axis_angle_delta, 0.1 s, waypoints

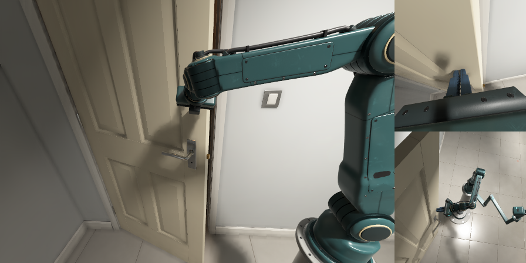R 478 90 1226, 63 -52 -58, -69 -71 -12, 4. Camera 87 438 1397, 66 -60 -45, -68 -74 0

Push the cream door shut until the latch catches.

position: 4.8 -8.9 0.0; rotation: -0.36 0.23 -0.90 4.3; gripper: 0.7
